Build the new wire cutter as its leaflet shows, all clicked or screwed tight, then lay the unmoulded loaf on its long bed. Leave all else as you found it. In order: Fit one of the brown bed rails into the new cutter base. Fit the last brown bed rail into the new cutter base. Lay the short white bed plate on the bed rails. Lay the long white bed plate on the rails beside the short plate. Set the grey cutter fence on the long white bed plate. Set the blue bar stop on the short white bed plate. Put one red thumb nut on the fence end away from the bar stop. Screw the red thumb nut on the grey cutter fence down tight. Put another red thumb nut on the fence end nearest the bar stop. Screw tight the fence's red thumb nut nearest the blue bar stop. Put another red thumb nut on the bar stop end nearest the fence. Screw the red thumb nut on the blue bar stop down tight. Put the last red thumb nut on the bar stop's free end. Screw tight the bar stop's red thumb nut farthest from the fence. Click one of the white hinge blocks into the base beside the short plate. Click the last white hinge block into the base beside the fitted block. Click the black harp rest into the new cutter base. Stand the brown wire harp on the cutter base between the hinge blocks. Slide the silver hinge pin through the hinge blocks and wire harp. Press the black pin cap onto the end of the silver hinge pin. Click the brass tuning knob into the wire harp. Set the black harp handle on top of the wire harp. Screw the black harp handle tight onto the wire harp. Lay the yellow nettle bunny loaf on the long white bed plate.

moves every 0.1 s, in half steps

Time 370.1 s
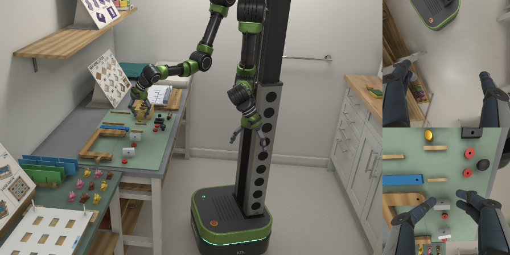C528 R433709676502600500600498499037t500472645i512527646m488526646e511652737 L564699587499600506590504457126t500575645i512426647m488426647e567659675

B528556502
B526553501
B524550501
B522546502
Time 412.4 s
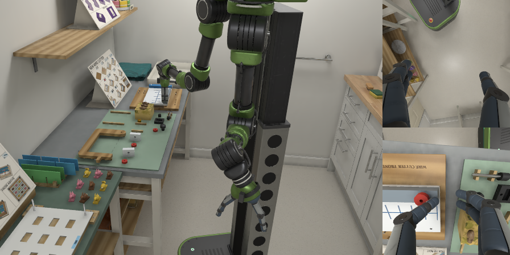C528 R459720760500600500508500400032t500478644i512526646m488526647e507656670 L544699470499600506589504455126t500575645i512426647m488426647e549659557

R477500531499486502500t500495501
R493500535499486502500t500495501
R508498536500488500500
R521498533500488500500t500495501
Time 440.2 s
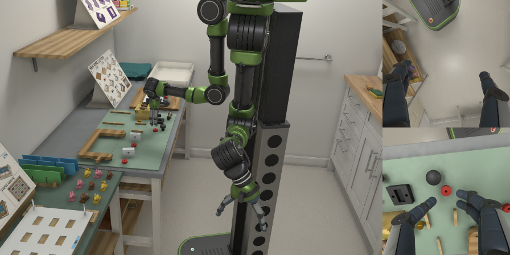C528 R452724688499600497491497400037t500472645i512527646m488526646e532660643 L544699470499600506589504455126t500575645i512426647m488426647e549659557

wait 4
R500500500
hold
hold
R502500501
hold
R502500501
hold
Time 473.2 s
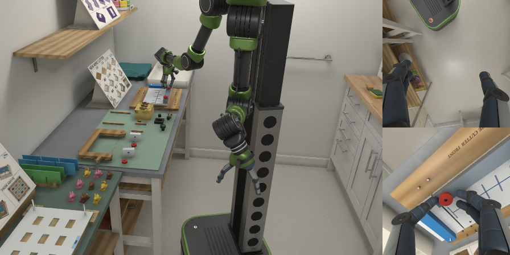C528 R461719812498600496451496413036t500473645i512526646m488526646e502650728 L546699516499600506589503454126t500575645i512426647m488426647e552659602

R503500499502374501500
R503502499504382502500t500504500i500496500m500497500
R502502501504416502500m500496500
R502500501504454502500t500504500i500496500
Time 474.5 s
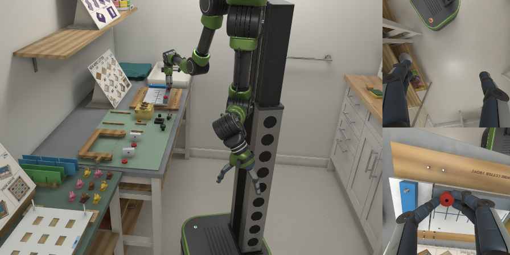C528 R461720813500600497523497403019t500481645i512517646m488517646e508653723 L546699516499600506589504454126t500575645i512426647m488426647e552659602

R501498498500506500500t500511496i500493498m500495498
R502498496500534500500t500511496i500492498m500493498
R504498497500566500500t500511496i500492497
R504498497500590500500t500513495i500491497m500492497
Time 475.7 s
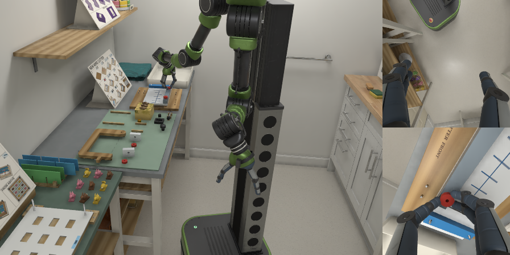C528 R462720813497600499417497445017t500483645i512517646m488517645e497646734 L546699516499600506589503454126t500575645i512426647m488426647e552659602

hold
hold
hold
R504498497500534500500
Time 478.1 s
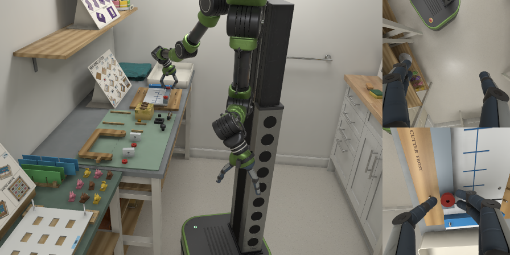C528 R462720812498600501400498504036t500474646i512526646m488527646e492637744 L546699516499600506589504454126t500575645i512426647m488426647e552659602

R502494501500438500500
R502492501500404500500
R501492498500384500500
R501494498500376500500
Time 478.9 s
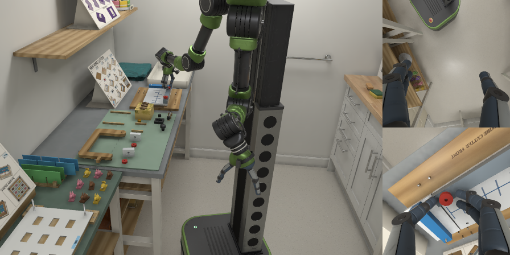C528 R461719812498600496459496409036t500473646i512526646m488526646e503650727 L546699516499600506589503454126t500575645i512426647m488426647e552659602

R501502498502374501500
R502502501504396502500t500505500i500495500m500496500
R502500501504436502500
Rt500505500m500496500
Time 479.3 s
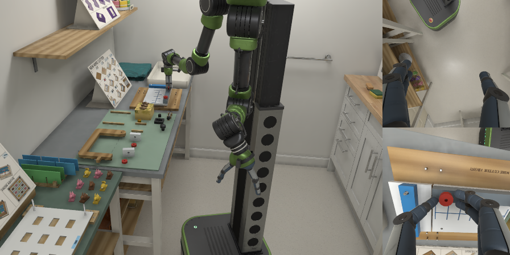C528 R461720812500600496519496402030t500476646i512523646m488524646e508653723 L546699516499600506589504454126t500575645i512426647m488426647e552659602

Rt500505500i500496500m500496500
R503500499t500505500i500496500m500496500
Rt500501500i500496500m500496500
R504498497500500500500t500499499i500496500m500496500
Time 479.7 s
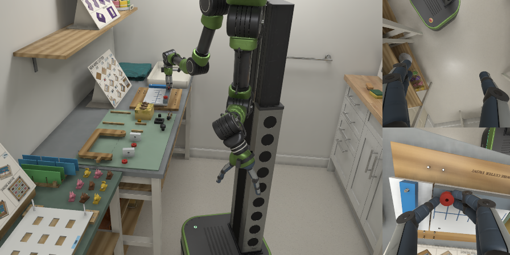C528 R461720813500600497522497403022t500480646i512519646m488520646e508653723 L546699516499600506589504454126t500575645i512426647m488426647e552659602

R504498497i500501500m500496500
Ri500501500m500496500
Rm500496500
Rt500505499i500495499m500497499
Rt500510497i500492498m500494498
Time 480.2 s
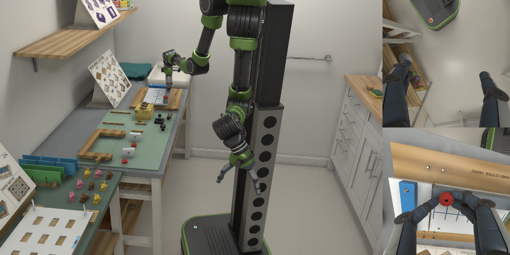C528 R461720812500600497522497403022t500478645i512518647m488516647e508653723 L546699516499600506589504454126t500575645i512426647m488426647e552659602

R503498499500518500500t500508498i500493498m500496498
R503498499500550500500t500508498i500494498m500494498
R503498499500580500500t500509497i500493498m500493497
R503498499500598500500t500511497i500493498m500491497
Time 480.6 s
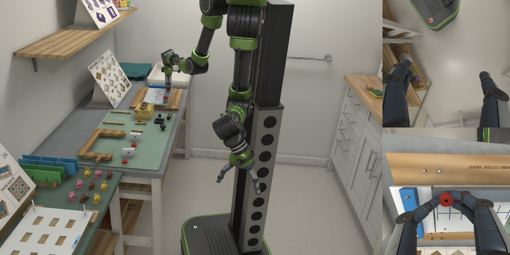C528 R461720812499600496500496400019t500480645i512515646m488516646e507653724 L546699516499600506589504454126t500575645i512426647m488426647e552659602

R504498500503586499500t500511496
R504496500503554499500t500512496i500493498m500490497
Rt500513495i500491497m500488496
R503496499500508500500t500514494i500490496m500487495
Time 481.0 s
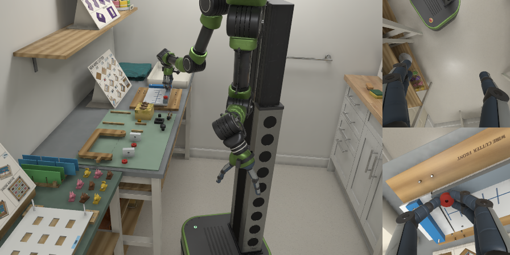C528 R462720813498600498464497407017t500481644i512515646m488516646e503651726 L546699516499600506589503454126t500575645i512426647m488426647e552659602

hold
R503498499500502500500
Rt500513495
hold
R501496498500506500500
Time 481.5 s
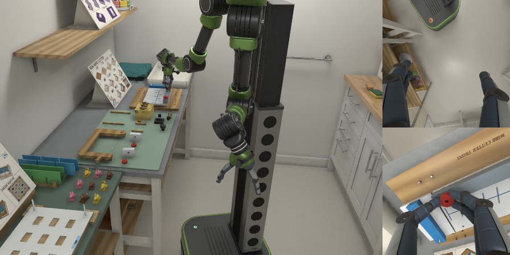C528 R462720813499600497463497407016t500482644i512515646m488516646e503651726 L546699516499600506589504454126t500575645i512426647m488426647e552659602

R503498499500534500500
R503498499500568500500
R504498497500592500500
R504496497501596498500
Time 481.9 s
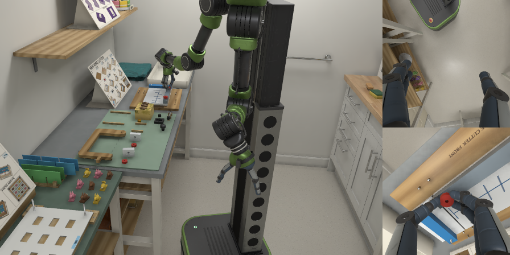C528 R462720812497600498437496422016t500482644i512515646m488516646e500648730 L546699516499600506589504454126t500575645i512426647m488426647e552659602

R504496497501570498500
R503496499501540498500
hold
hold
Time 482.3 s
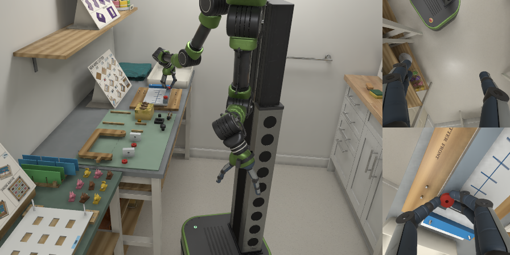C528 R462720812498600499417497445017t500482644i512514645m488517646e497645734 L546699516499600506589504454126t500575645i512426647m488426647e552659602

Ri500491497m500485494
hold
R503498499500520500500
R503498499500552500500
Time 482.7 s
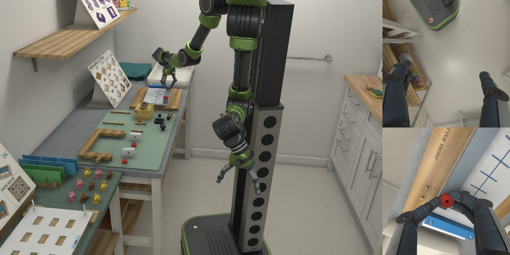C528 R462720812498600499414497450016t500482644i512514646m488517646e496645734 L546699516499600506589504454126t500575645i512426647m488426647e552659602

R503498499500582500500
R503498499500598500500
R504496500500588500500
R504496502503558499500
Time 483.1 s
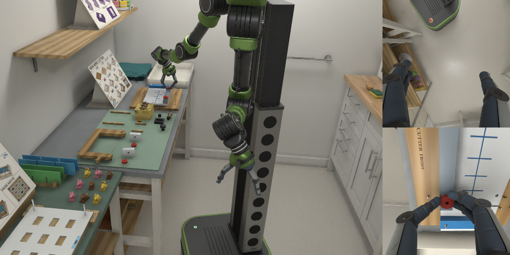C528 R462720811497600500400497496015t500482644i512510645m488518646e492639742 L546699515499600506589504454126t500575645i512426647m488426647e552659602

Rt500513495i500496498m500482493
hold
R505496507500504500500
Ri500498499m500480492
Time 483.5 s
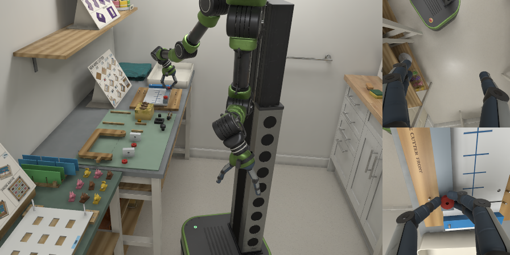C528 R462720811498600500400498503014t500483644i512510644m488519646e491637743 L546699515499600506589504454126t500575645i512426647m488426647e552659602

hold
Rt500509497m500484495
Rt500503499i500499500m500495499
Rt500499500i500501500m500501500
Rt500498500i500502500m500502500
Rt500496500i500503500m500502500
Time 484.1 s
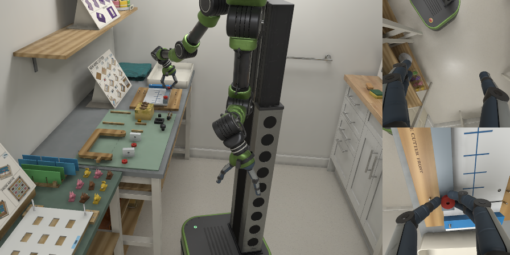C528 R462720811498600500400498503018t500482644i512511645m488522647e492637744 L546699515499600506589504454126t500575645i512426647m488426647e552659602

Rt500495500i500504499m500503499
Rt500494501i500514501m500505500
Rt500495501i500517501m500505499
Rt500496501i500518502m500503500
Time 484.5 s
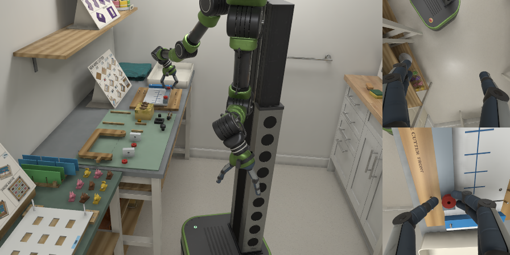C528 R462720812498600501400498504031t500476645i512521645m488526647e492637744 L546699516499600506589504454126t500575645i512426647m488426647e552659602

Rt500497501i500510501m500501500
R502496496i500501501m500499500
R502482496i500497500
R498468495t500499500i500496500
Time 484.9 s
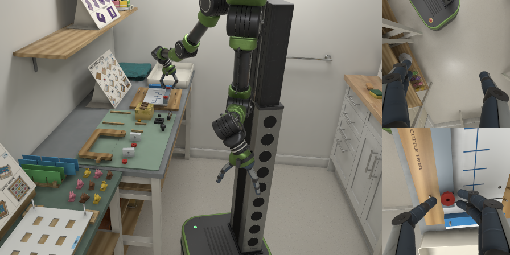C528 R462719813498600501400498504038t500473645i512529647m488527647e492637744 L546699516499600506589503454126t500575645i512426647m488426647e552659602

R481460488503502504500
R459458479505504507500
R428470460509508514500
R405484444511510517500
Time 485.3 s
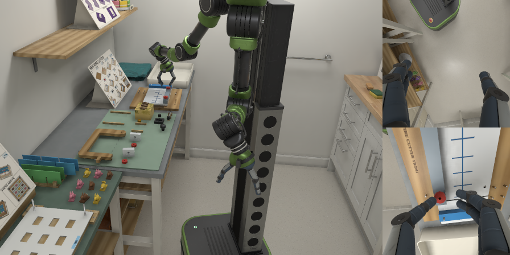C528 R456713810494600503400494506037t500472645i512527646m488527646e491639740 L546699516499600506589504454126t500575645i512426647m488426647e552659602

R392494430512514520500
R391498423510514519500
R395500416508514520500
R397498413508514520500
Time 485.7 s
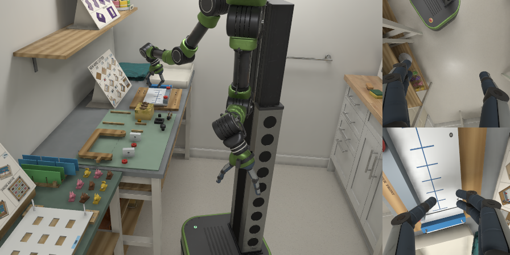C528 R437713798485598511402483513037t500472645i512527646m488527646e488642732 L546699516499600506589503454126t500575645i512426647m488426647e552659602

R403500405506516519500
R408500400504516518500
R413500394502516519500
R419500391500516518500
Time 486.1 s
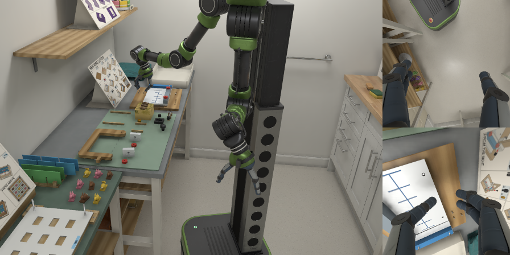C528 R420713782476596516406473521037t500472645i512527646m488527646e485645724 L546699516499600506589503454126t500575645i512426647m488426647e552659602

R426500387498518517500
R433500382499518515500
R440500377497518514500
R446500375495516513500
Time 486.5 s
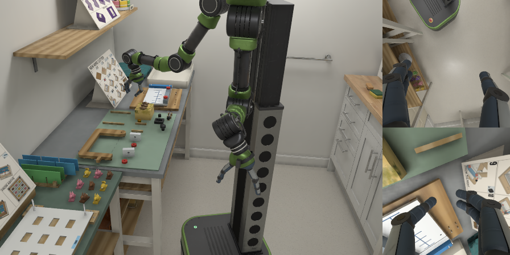C528 R407713763469593519412465531037t500472645i512527646m488527646e484647716 L546699516499600506589503454126t500575645i512426647m488426647e552659602

R455500371492516512500
R462500370491518509500
R470502367490518506500
R477502366490518506500
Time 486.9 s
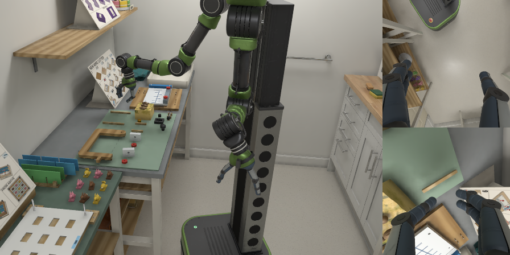C528 R400714741466592519417462541037t500472645i512527646m488527646e485649708 L546699516499600506589503454126t500575645i512426647m488426647e552659602

R485502364488516505500
R492502363487516502500
R501504363487516500500
R509504365488516498500
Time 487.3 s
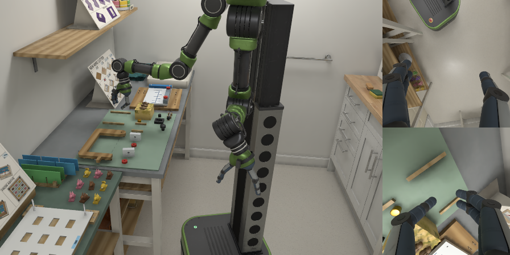C528 R397714718467593517423463551037t500472645i512527646m488527646e486651700 L546699516499600506589504454126t500575645i512426647m488426647e552659602

R518504365487516495500
R524504366487516495500
R532504368486514493500
R539506369487514491500
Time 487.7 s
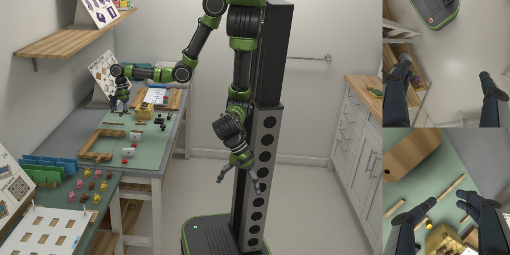C528 R400715696471595513427469561037t500472645i512527646m488527646e490653694 L546699515499600506589504454126t500575645i512426647m488426647e552659602

R546504373488514489500
R552506374489514487500
R561508378488512485500
R566508381489512483500
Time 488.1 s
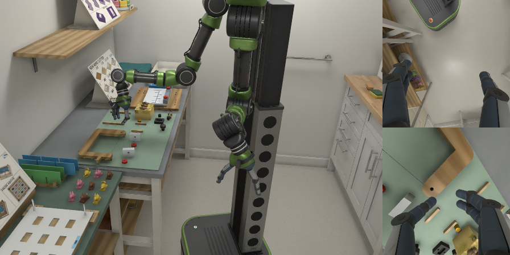C528 R408716674478597509430478568037t500472645i512527646m488527646e494655689 L546699515499600506589504454126t500575645i512426647m488426647e552659602

R572510387490512481500
R577510391490512479500
R580516397490510479500
R580520406492508480500
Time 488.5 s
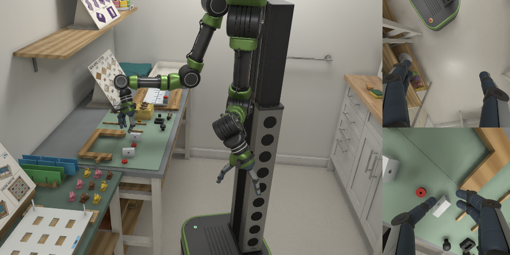C528 R420719655490599505434490574037t500472645i512527646m488527646e498656685 L546699515499600506589504454126t500575645i512426647m488426647e552659602

R568528429495506484500
R550530452495506488500
R531524475497504492500
hold
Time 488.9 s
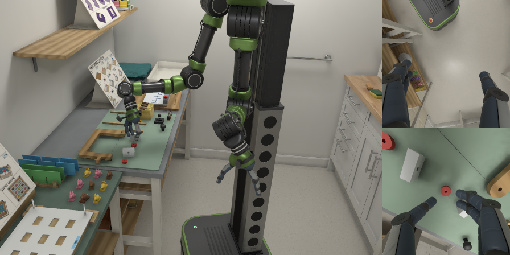C528 R430723644498600503436497577037t500472645i512527646m488527646e501657684 L546699515499600506589504454126t500575645i512426647m488426647e552659602

R505504498498500499500
hold
hold
hold
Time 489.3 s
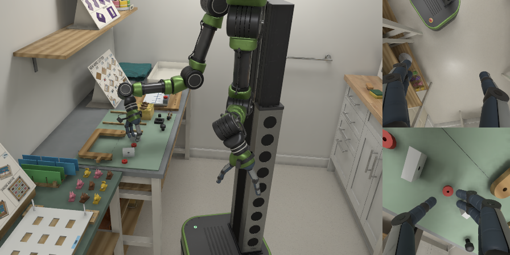C528 R430724644498600502436498577037t500472645i512527646m488527646e501657683 L546699515499600506589504454126t500575645i512426647m488426647e552659602

hold
hold
R501498503
R500498504
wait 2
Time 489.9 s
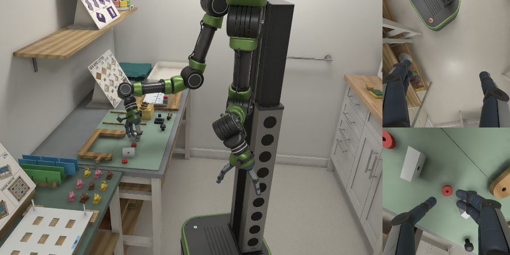C528 R430724644498600502436498577037t500472645i512527646m488527646e501657684 L546699515499600506589504454126t500575645i512426647m488426647e552659602

R502500501
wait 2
R499518502
R498538504502500501500
R498550504
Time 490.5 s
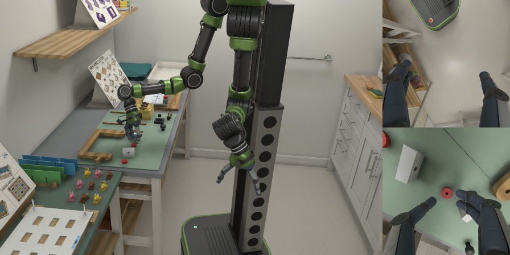C528 R430728645498600502436497577037t500472645i512527646m488527646e500657683 L546699515499600506589504454126t500575645i512426647m488426647e552659602

R499550502
R502540501
R502528501
R502516501
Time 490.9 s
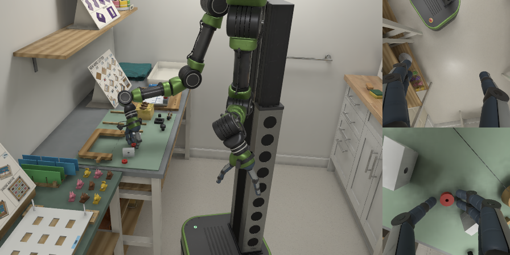C528 R429734645498600503436497577037t500472645i512527646m488527646e499656683 L546699515499600506589504454126t500575645i512426647m488426647e552659602

hold
hold
Rt500503500i500496500m500496500
Rt500504500m500495500
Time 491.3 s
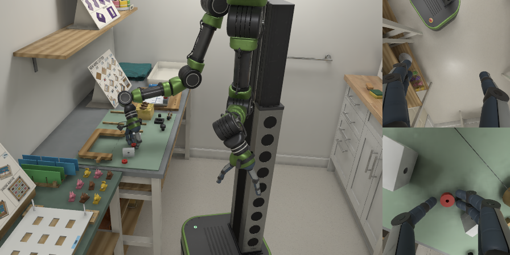C528 R430735645498600502436497576035t500473645i512525646m488525646e498656683 L547699515499600506589504454126t500575645i512426647m488426647e552659602

Ri500495500
Rt500504500i500495500m500495500
Rt500504500i500496500m500495500
Rt500504500i500495500m500495500
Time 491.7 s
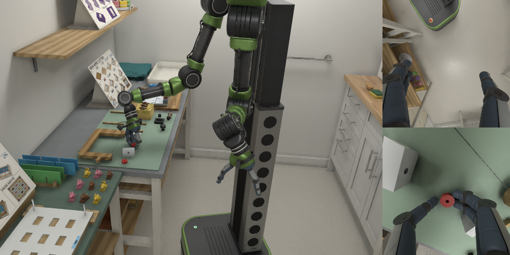C528 R429735644498600502436497576026t500476645i512520646m488519646e498656683 L546699515499600506589504454126t500575645i512426647m488426647e552659602

Rt500504500i500495500m500495500
Rt500504500m500495500
Rt500504500i500495500m500495500
Rt500499500i500495500m500499500
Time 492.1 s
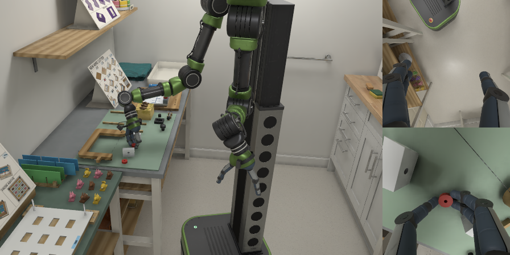C528 R429735644498600502436497577021t500478646i512516647m488515647e498656683 L547699515499600506589504454126t500575645i512426647m488426647e552659602

Rt500504499i500497499m500497499
Rt500509497i500495497m500494497
Rt500514495i500492496m500491496
R503502504
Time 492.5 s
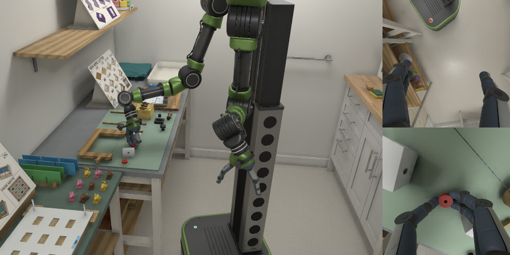C528 R429735645498600502436497577018t500479644i512514646m488514646e498656683 L546699515499600506589504454126t500575645i512426647m488426647e552659602

Rt500512496
Ri500492497m500491497
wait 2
R504492502
R502482501
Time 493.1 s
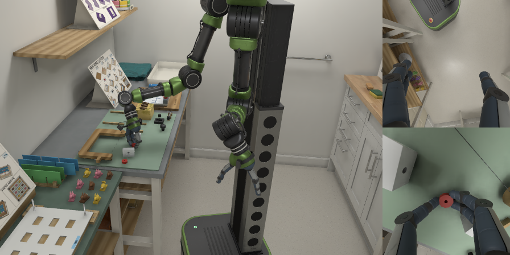C528 R430734645498600503436497577018t500480644i512515646m488515646e498656683 L546699515499600506589504454126t500575645i512426647m488426647e552659602

R502468501
R502458501
R502446501
R502436501
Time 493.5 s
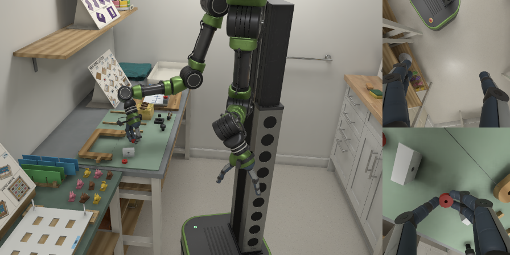C528 R429727645498600503436497577018t500480644i512515646m488515646e500656683 L546699515499600506589504454126t500575645i512426647m488426647e552659602

R502438501
R502446501
R502466501
R502482501
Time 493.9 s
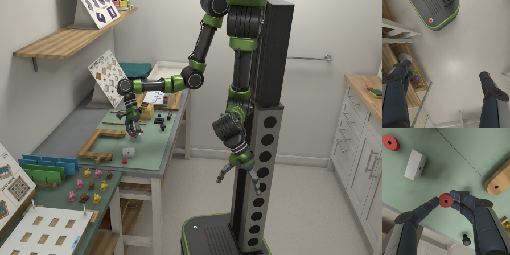C528 R430719645498600503436497577018t500480644i512515646m488515646e501657684 L546699515499600506589504454126t500575645i512426647m488426647e552659602

hold
hold
hold
B500499500
B498491500
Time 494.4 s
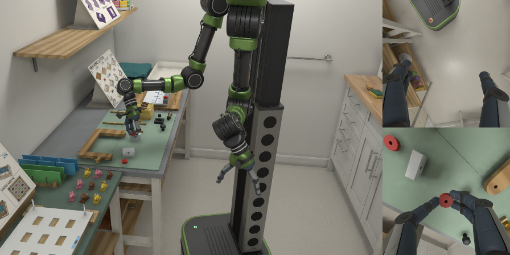C528 R429719645498600503436497577018t500480644i512515646m488515646e501657684 L546699515499600506589504454126t500575645i512426647m488426647e552659602

B494476500
B490463500
B488456500
B488458500
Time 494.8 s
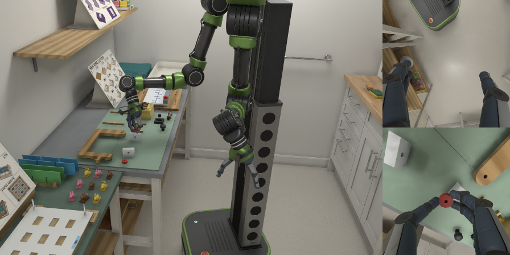C528 R430719659498600503436497576018t500480644i512515646m488515646e502657698 L547699529499600506589504454126t500575645i512426647m488426647e553658618

B491468500
B496485500
hold
hold
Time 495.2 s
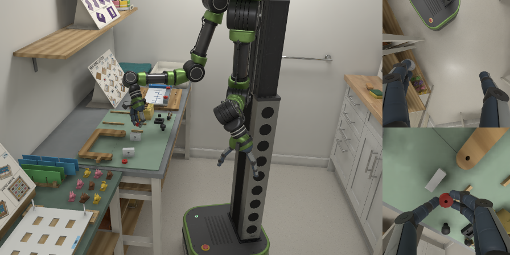C528 R431719670498600502436497577018t500480644i512515646m488515646e503657707 L548698541499600505589503454126t500575645i512426647m488426647e554659625

hold
hold
hold
hold
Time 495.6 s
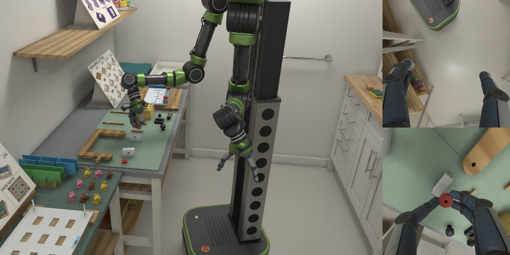C528 R431719667498600503436496576018t500480644i512515646m488515646e503657706 L548699537499600506589504454126t500575645i512426647m488426647e554658625

hold
hold
hold
hold
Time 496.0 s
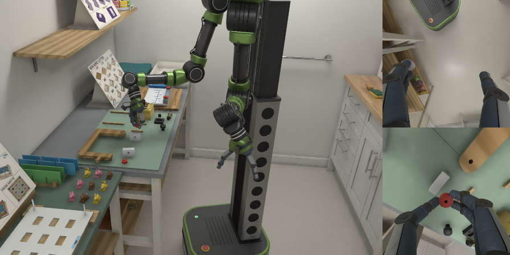C528 R431719668498600503436497577018t500480644i512515646m488515646e503657707 L548699539499600506589504454126t500575645i512426647m488426647e554659626

hold
hold
R487498525500506500500
R471500548500512500500
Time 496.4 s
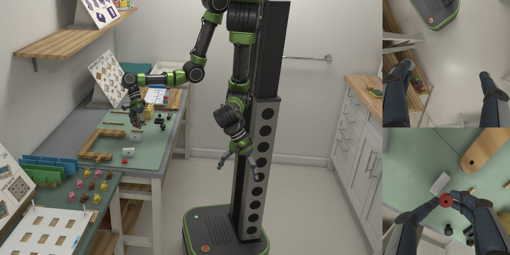C528 R431719668498600503436497577018t500480644i512515646m488515646e502657707 L548699538499600506589504454126t500575645i512426647m488426647e554659625

R451500576500518500500
R441502596500524500500
R438500610500526500500
R443500619500528500500t500510497i500491497m500490496
